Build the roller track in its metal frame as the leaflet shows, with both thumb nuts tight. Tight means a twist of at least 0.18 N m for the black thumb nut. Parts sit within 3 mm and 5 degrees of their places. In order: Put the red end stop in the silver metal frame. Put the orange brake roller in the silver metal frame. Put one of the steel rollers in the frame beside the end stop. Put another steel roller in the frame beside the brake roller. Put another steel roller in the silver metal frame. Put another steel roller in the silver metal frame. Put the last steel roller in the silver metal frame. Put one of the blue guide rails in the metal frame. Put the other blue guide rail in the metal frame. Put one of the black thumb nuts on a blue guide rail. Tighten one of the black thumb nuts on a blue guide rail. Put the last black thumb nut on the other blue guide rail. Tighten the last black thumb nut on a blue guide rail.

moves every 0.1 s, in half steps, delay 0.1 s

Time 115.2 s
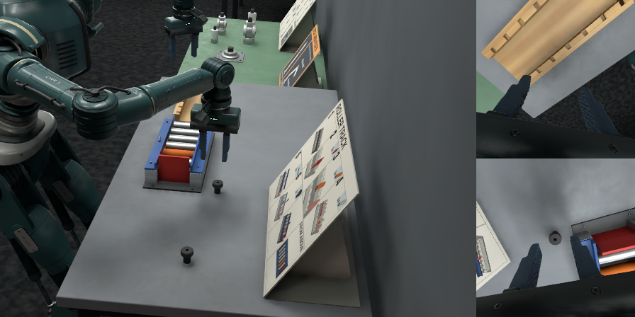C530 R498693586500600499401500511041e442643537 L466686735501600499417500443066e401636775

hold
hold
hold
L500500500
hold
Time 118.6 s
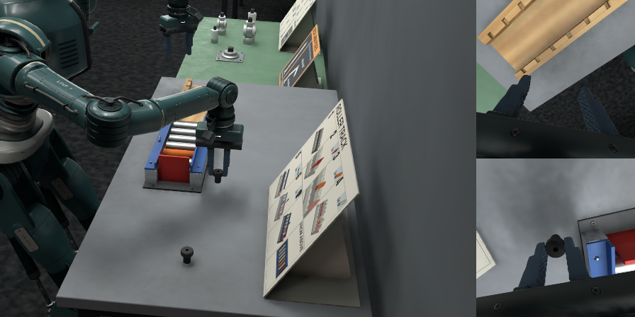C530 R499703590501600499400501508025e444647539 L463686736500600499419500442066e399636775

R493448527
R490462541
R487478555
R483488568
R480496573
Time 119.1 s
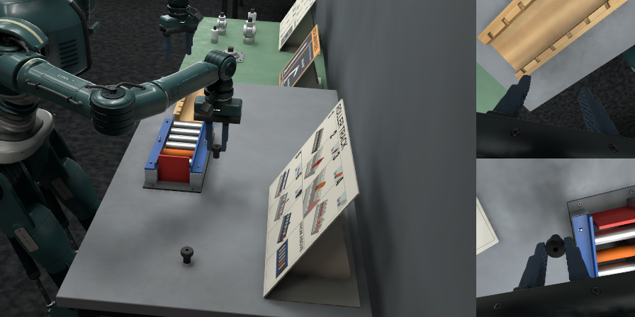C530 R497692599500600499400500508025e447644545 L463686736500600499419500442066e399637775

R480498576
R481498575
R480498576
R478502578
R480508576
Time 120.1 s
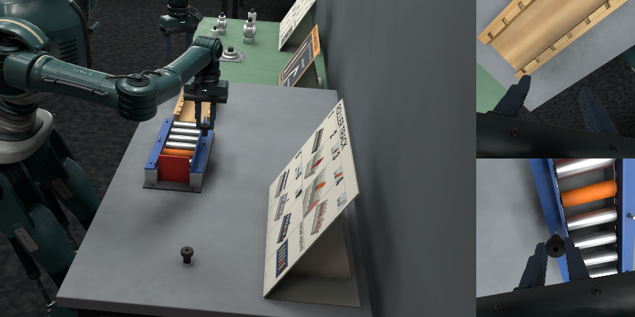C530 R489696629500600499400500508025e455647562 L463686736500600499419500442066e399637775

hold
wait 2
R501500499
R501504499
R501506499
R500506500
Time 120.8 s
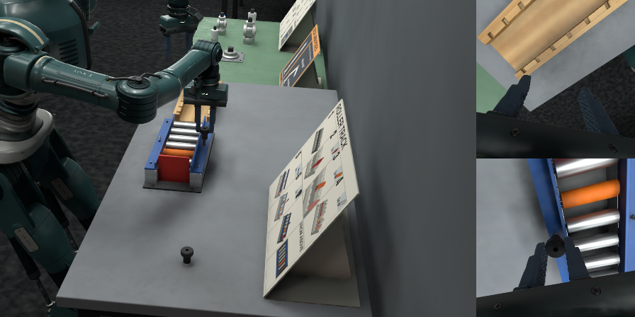C530 R489698629500600499400500508025e455647562 L463686736500600499419500442066e399637775

R500504500
R499504499
R499504499
R500504500
R500504500
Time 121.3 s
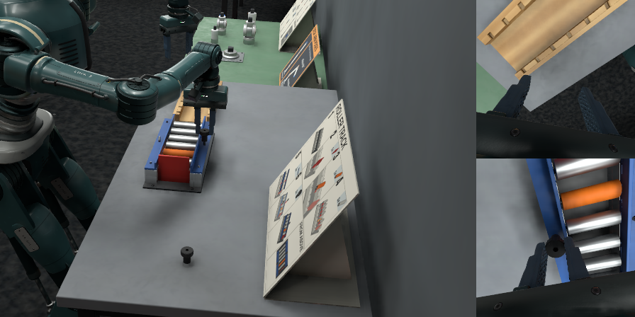C530 R489699629500600499400500508025e455648562 L463686736500600499419500442066e399637775

R500504500
R500504500
R500506500
hold
R500504500
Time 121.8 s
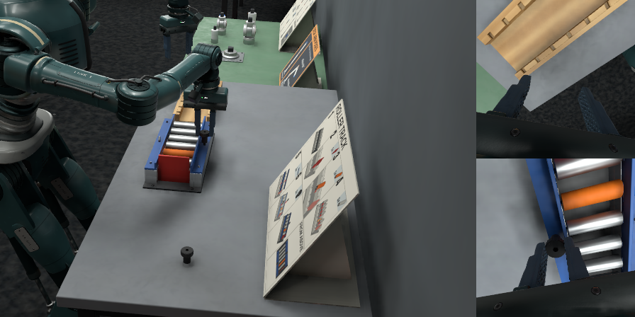C530 R489700629500600499400500508025e454648562 L463686736500600499419500442066e399637775

R500504500
R500506500
hold
R500504500
R500504500
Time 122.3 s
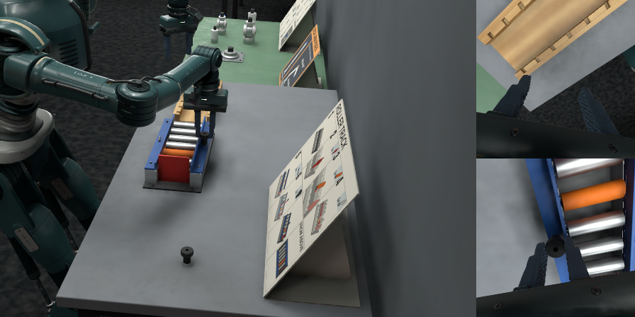C530 R489701629500600499400500508025e454649562 L463686736501600499419500442066e399636775

R500506500
R500508500
R500500500
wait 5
R500500500500500500505
hold
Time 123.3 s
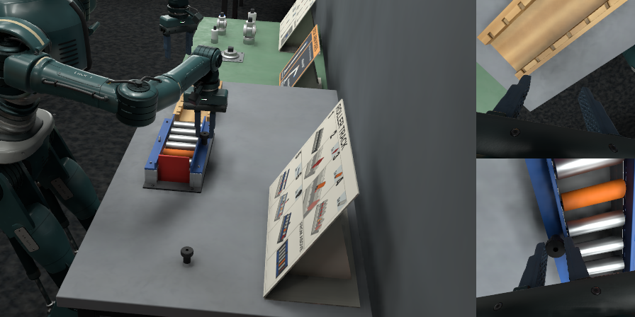C530 R489701629500600499400500508025e454649562 L463686736500600499419500442066e399637775

hold
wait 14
R500500500500506500500
R500500500500518500500
R500500500500530500500
R500500500500534500500
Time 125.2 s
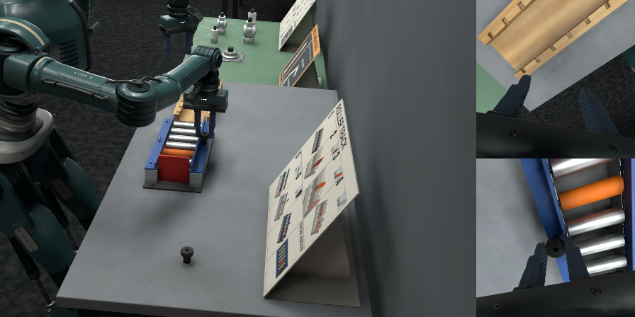C530 R489701629500600499402500520025e454649562 L463686736500600499419500442066e399637775

R500500500500532500500
R500500500500532500500
R500500500500532500500
R500500500500532500500
R500500500500532500500
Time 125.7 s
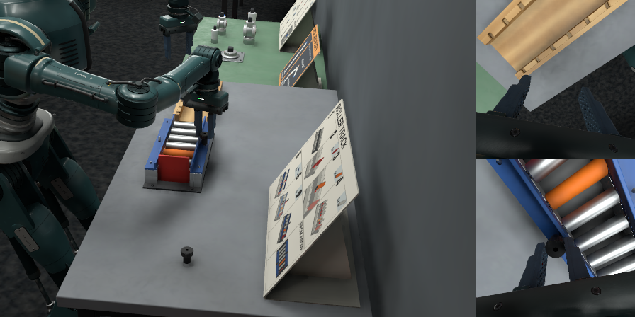C530 R489701629500600499412500547025e454650562 L463686736500600499419500442066e399637775

R500500500500532500500
R500500500500532500500
R500500500500532500500
R500500500500532500500
R500500500500532500500
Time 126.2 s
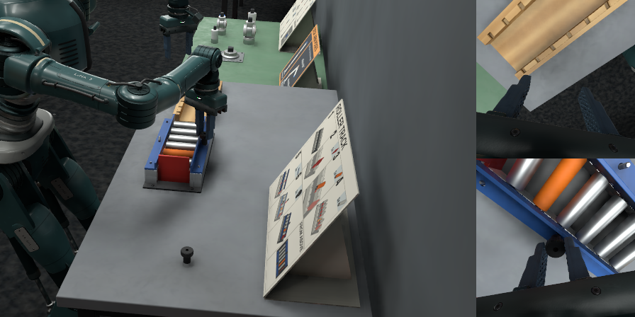C530 R489701629499600499429500571025e454650562 L463686736500600499419500442066e399637775

R500500500500532500500
R500500500500532500500
R500500500500532500500
R500500500500532500500
R500500500500524500500
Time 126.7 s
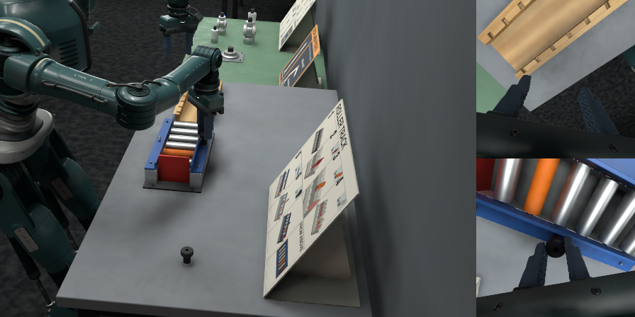C530 R489701629499600499452500588025e454651563 L463686736500600499419500442066e399637775

R500500500500512500500
hold
hold
R500500500500504500500
R500500500500530500500
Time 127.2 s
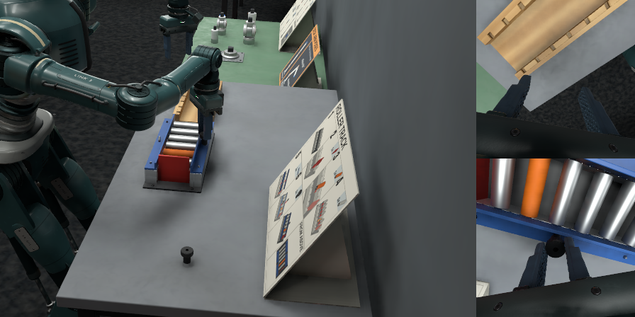C530 R489701629499600499458500591025e454651563 L463686736500600499419500442066e399637775

R500500500500560500500
R500500500500574500500
R500500500500578500500
R500500500500578500500
R500500500500576500500
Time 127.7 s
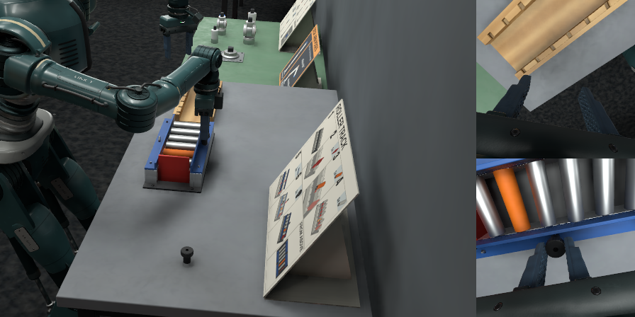C530 R490701629499600500519500598025e454653563 L463686736500600499419500442066e399637775

R500500500500578500500
R500500500500578500500
R500500500500578500500
R500500500500578500500
R500500500500578500500
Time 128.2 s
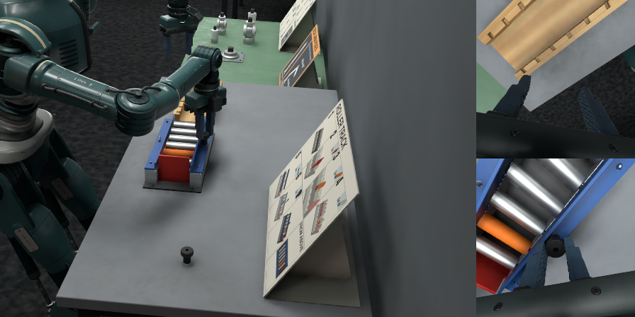C530 R490701629499600501578500563025e453655563 L463686736500600499419500442066e399637775

R500500500500576500500
R500500500500576500500
R500500500500578500500
R500500500500574500500
R500500500500546500500
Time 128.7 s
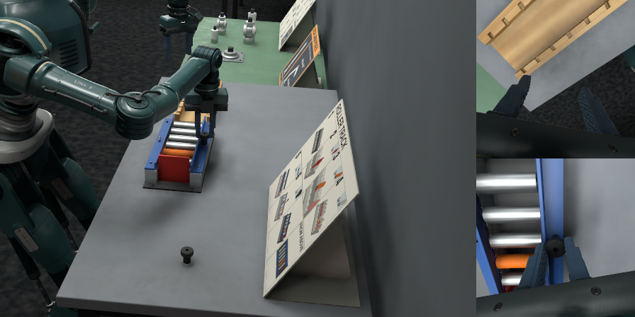C530 R490701629500600501600500500025e453658564 L463686736500600499419500442066e399637775

R500500500500518500500
hold
hold
R500500500500500500515
R500500500500500500514
hold
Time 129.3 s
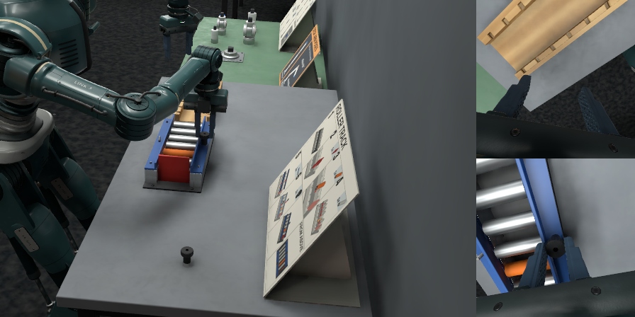C530 R490701629500600501600500492033e453658564 L463686736500600499419500442066e399637775

hold
hold
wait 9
R500500500500486500500
R500500500500462500500
R500500500500442500500
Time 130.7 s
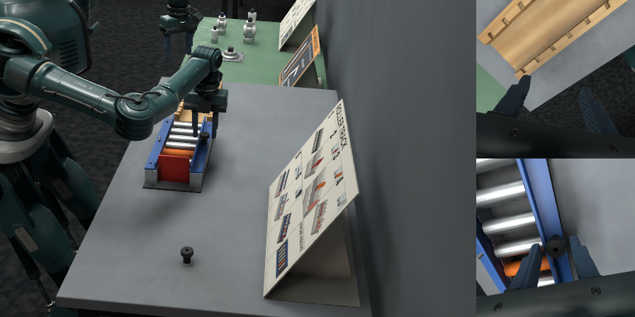C530 R490701629500600501600500499039e453657564 L463686736500600499419500442066e399637775

R500500500500436500500
R500500500500436500500
R501500499500436500500
R501500499500436500500
R500500500500436500500
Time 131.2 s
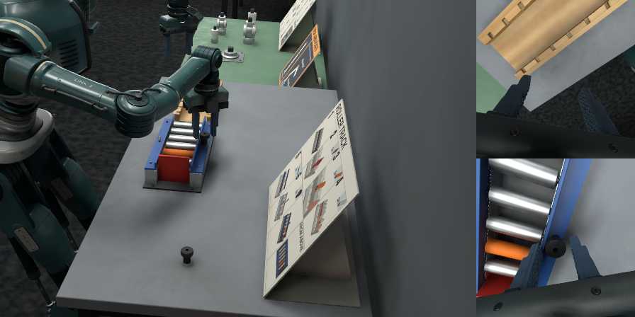C530 R490701629499600501585500553039e454655563 L463686736500600499419500442066e399637775

R497500500500434500500
R499500499500434500500
R501500499500436500500
R501500501500436500500
R500500500500436500500
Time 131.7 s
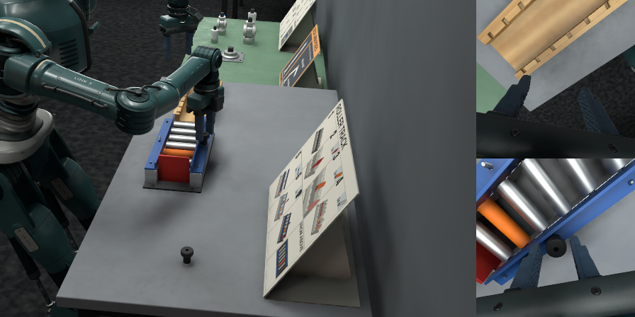C530 R490701629499600500542500591039e454653563 L463686736500600499419500442066e399637775

R500500500500436500500
R500500500500436500500
R500500500500434500500
R500500500500436500500
R500500500500436500500
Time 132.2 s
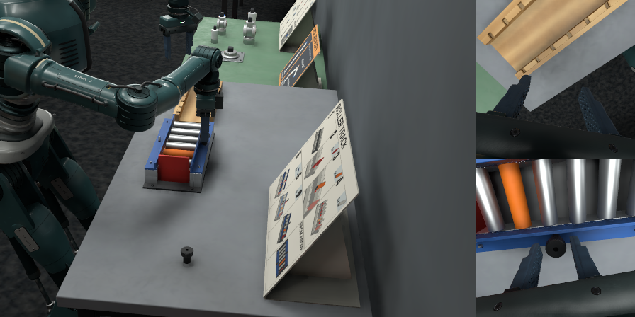C530 R490702629499600499485501599039e454651563 L463686736500600499419500442066e399637775

R500500500500436500500
R500500500500434500500
R500500500500434500500
R500500500500436500500
R500500500500436500500
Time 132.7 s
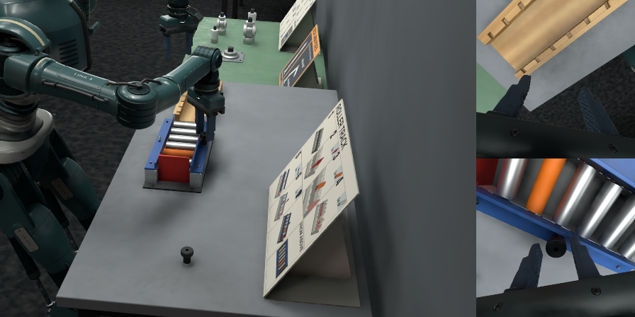C530 R489702629500600499433501574039e454650562 L463686736500600499419500442066e399637775

R499498501500436500500
R499498501500436500500
R500500500500436500500
R500502500500436500500
R500500500500450500500
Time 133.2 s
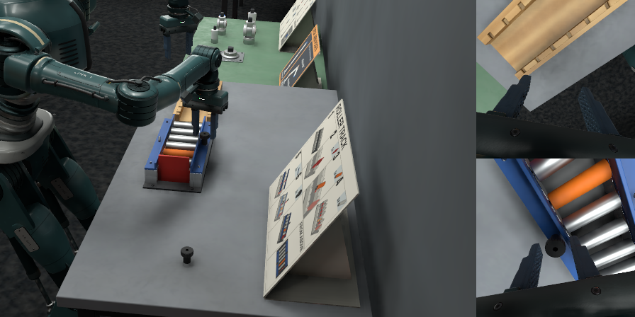C530 R489701629501600499403501525039e455648562 L463686736500600499419500442066e399637775

R500500500500474500500
hold
hold
hold
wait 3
R501500501500500500496
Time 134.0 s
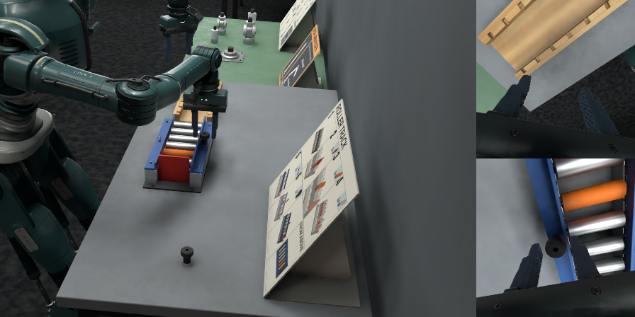C530 R489701629501600499400501508039e455648562 L463686736500600499419500442066e399637775

hold
R500500500500500500496
hold
R500500500500500500496
R500500500
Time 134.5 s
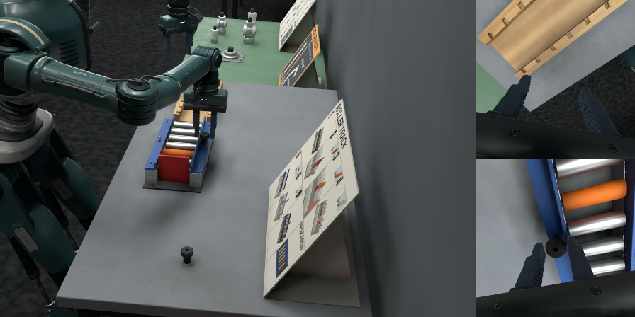C530 R489702629501600499400501508027e455648562 L463686736500600499419500442066e399637775

R500500500500500500496
hold
R501500499500500500496
hold
R500500500500500500496
hold
hold
R500500500500500500505
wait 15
R501500499500518500500
R501500499500550500500
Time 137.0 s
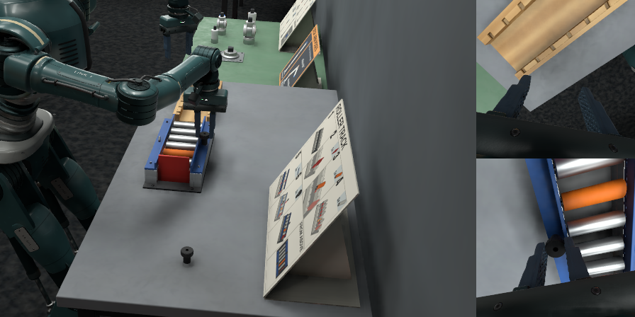C530 R489702629501600499400501509025e455648562 L463686736500600499419500442066e399637775

R501500499500574500500
R500500500500584500500
R500500500500584500500
R500500500500582500500
R500500500500584500500
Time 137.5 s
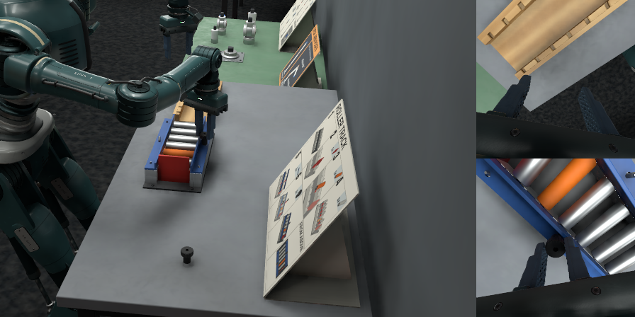C530 R489702629500600499427501569025e454650562 L463686736500600499419500442066e399636775

R500500500500582500500
R500500500500582500500
R500500500500582500500
R500500500500584500500
R500500500500584500500
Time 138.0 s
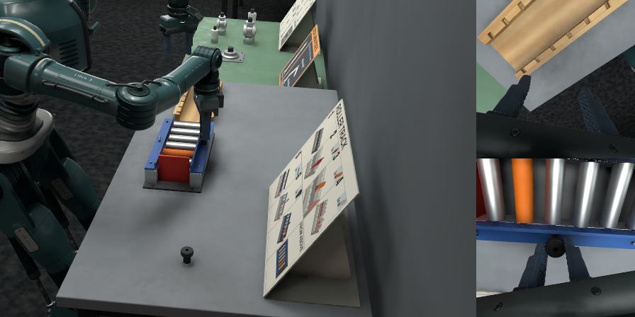C530 R490702629499600499493501600025e454651563 L463686736500600499419500442066e399637775

R500500500500584500500
R500500500500582500500
R500500500500582500500
R500500500500582500500
R500500500500584500500
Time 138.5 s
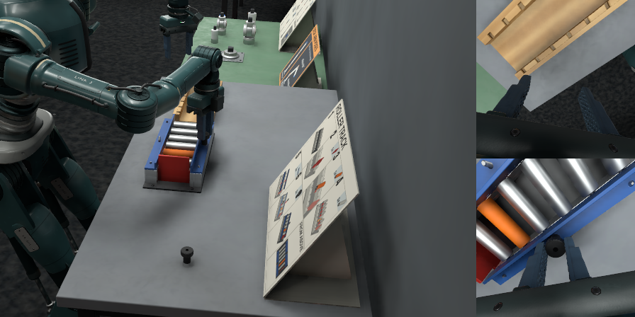C530 R490702629499600500568501573025e454654563 L463686736500600499419500442066e399637775

R500500500500584500500
R500500500500584500500
R500500500500582500500
R500500500500582500500
R500500500500566500500
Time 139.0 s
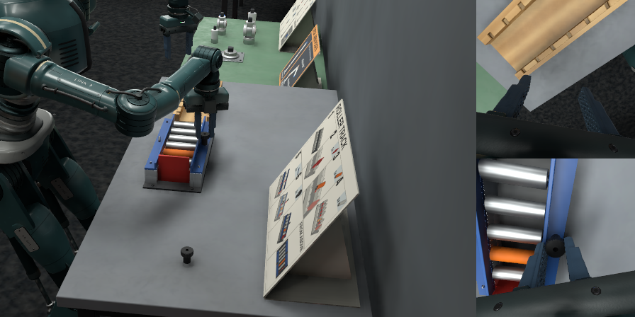C530 R490702629499600501599501514025e453656564 L463686736500600499419500442066e399636775

R500500500500534500500
hold
hold
R500500500500500500515
R500500500500500500514
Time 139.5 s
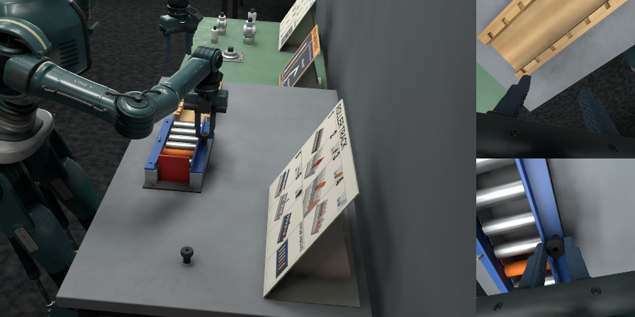C530 R490702629499600501600501492025e453657564 L463686736500600499419500442066e399637775

hold
hold
hold
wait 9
R500500500500486500500
R500500500500462500500
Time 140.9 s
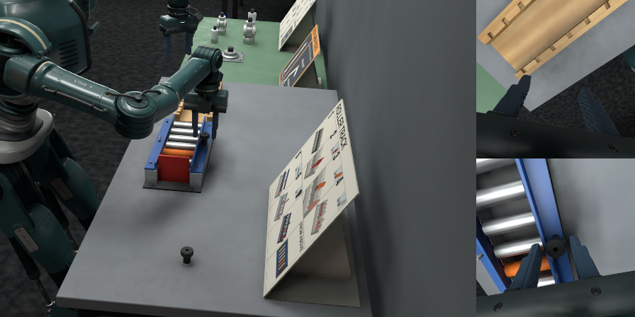C530 R490702629499600501600501493039e453657564 L463686736500600499419500442066e399637775

R500500500500444500500
R500500500500436500500
R500500500500434500500
R500500500500436500500
R500500500500436500500
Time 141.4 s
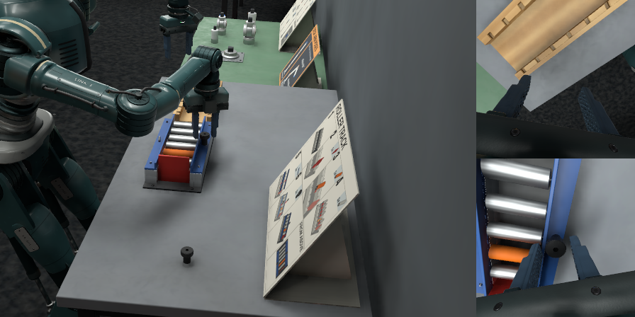C530 R490702629499600500590501543039e454655564 L463686736500600499419500442066e399637775

R501500499500436500500
R501500499500436500500
R500500500500436500500
R500500500500436500500
R500500500500436500500
